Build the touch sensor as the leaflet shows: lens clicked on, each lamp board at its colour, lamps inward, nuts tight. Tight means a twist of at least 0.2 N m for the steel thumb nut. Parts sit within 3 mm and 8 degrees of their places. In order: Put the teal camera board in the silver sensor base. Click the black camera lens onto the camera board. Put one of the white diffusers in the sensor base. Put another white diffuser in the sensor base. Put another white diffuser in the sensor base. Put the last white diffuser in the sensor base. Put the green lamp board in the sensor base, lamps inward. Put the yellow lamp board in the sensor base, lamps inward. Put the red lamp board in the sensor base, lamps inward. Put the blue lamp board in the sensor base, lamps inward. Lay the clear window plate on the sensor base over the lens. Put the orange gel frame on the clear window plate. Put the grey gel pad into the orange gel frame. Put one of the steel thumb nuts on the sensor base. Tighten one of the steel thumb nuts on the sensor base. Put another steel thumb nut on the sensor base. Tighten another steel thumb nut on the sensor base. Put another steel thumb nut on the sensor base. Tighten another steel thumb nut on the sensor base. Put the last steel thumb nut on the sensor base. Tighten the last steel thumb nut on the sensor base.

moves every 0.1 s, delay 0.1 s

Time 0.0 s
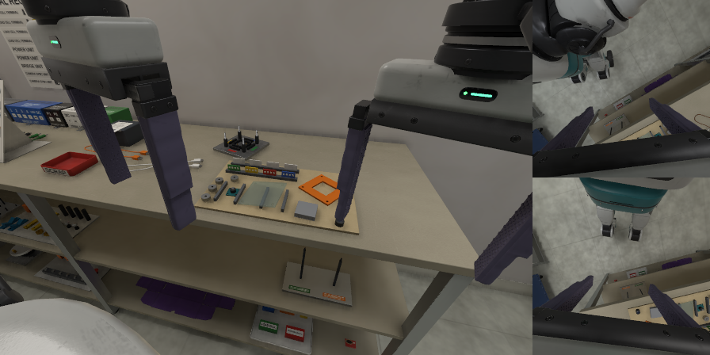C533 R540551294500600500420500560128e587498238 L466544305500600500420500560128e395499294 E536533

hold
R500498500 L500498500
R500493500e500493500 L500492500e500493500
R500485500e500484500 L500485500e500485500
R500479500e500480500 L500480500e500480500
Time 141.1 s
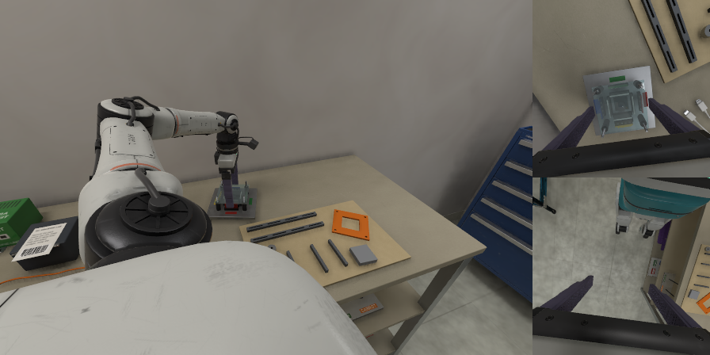C533 R581551230500600500466500594128e582503157 L471626415500600500499500400122e437538351 E570533

L500493500
L501486500
L504474499
L509465498500501500503
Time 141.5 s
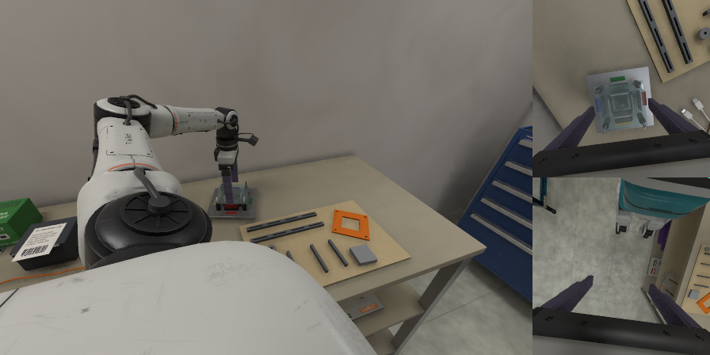C533 R581551230500600500466500594128e582503157 L472622415500600500499500400122e436538351 E570533

L522470493500502500500
L537480489500503500500
L546490488500504501500
L548497488500504501500
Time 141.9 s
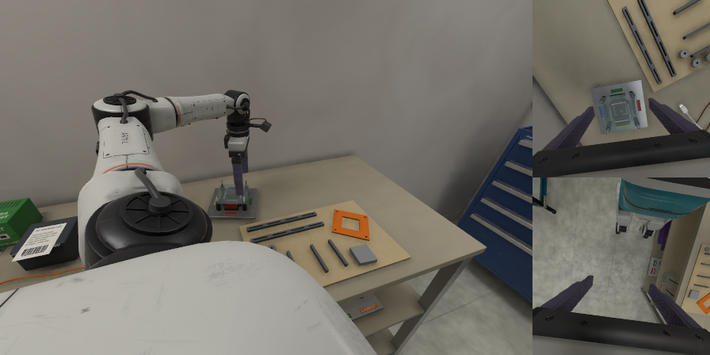C533 R581551230500600500466500594128e582503157 L484610411500600500495500400125e437537351 E570533

L550501487499504500500
L550502485499504499500
L550501484500504499500
L549499484500504500500
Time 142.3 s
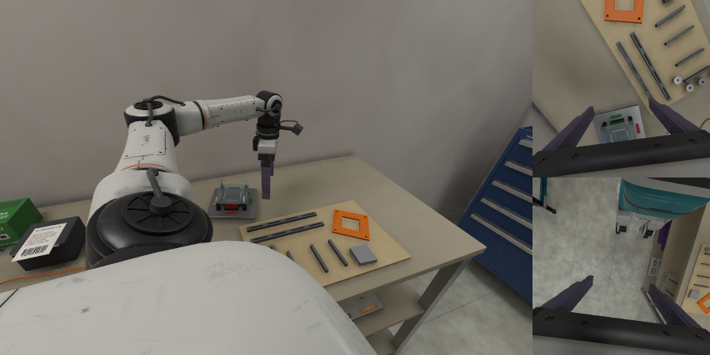C533 R581551230500600500466500594128e582503157 L506610405500600500489500401125e447540356 E570533

L550497485500504500500
L551496486500504500500
L551498485500504500500e537507507
L551500485500504500500e539503505
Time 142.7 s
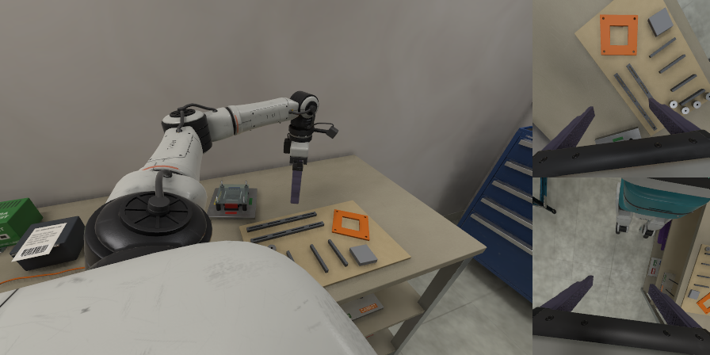C533 R581551230500600500466500594128e582503157 L529609398500600500483500402125e462545360 E570533

L550501486500504499500e541504503
L549502486501504499500
L549502486501504500500
L549504486500504500500
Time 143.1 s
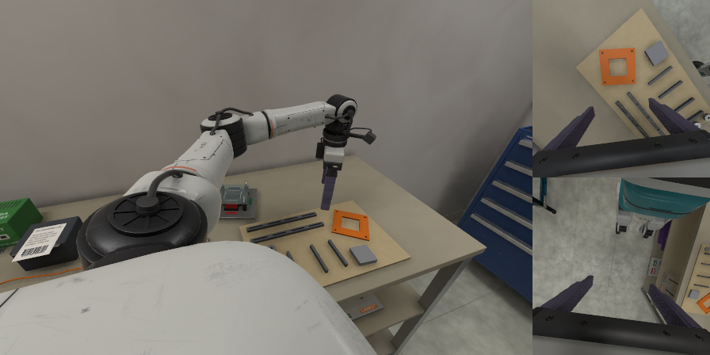C533 R581551230500600500466500594128e582503157 L551610391500600500477500403125e480548361 E570533

L544515488500504499500
L536528490501504499500
L524537494501504500500
L513539498500503500500
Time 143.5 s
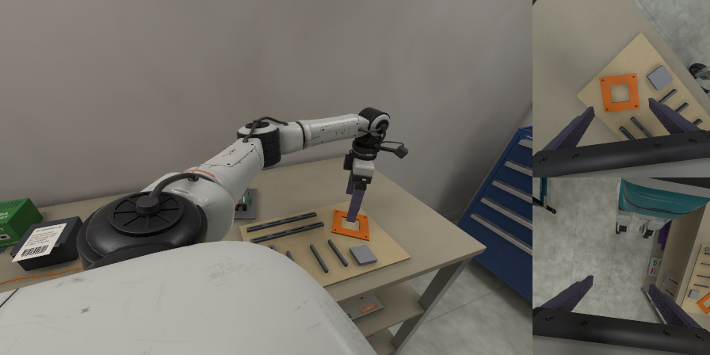C533 R581551230500600500466500594128e582503157 L569618386500600500471500404125e498551358 E570533

L504531500500502499500
L500519500
L500508500
hold
